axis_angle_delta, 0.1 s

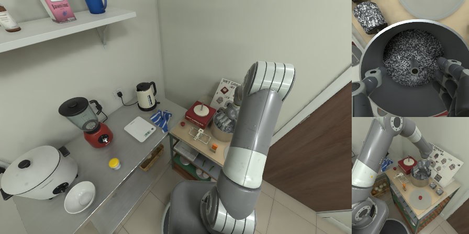R 603 -186 1006, -1 0 -100, -45 90 0, 107, tips 0 -66 176, 30 65 178, 0 65 178, -30 65 178. Base. Camera 18 161 1746, 64 4 -76, 6 -100 0

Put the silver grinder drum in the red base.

position: -0.1 0.0 -1.5; rotation: -0.27 -0.96 0.08 0.3; gripper: 10.8; thumb: 0.0 0.0 0.0; index: 0.0 0.0 0.0; middle: 0.0 0.0 0.0; ring: 0.0 0.0 0.0
base: 0.0 0.0 0.0
